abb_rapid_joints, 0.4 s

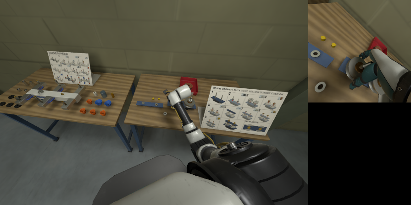R joints 12 19 96 1 -75 29, 499 -385 73, 0 0 -100, 89 -46 0, 96, tips 15 -9 124, 24 103 125, 6 103 125, -10 40 65, -22 40 58. Torso joints 443. Base. Head -22 50. Camera 63 -33 692, 59 -24 -77, -37 -93 0
MoveAbsJ [12.2,18.9,95.9,1.5,-75.2,29.2], vmax, fine, tool0;
g_MoveTo 96.0;
Set_thumb [15.0,-8.8,123.9];
Set_index [23.6,102.7,125.1];
Set_middle [6.4,102.5,125.3];
Set_ring [-9.7,39.5,64.6];
Set_little [-21.7,39.6,57.5];
Set_torso [443.3];
Set_base [0.0,0.0,0.0];
Set_head [-22.0,50.0];

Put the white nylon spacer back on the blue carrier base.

MoveAbsJ [12.5,19.1,96.5,1.7,-76.1,29.1], vmax, fine, tool0;
Set_thumb [15.0,-8.6,124.5];
Set_index [23.5,102.6,125.1];
Set_middle [6.4,102.9,125.6];
Set_ring [-9.7,40.2,65.8];
Set_little [-20.9,39.6,58.8];
Set_base [0.1,0.1,0.0];
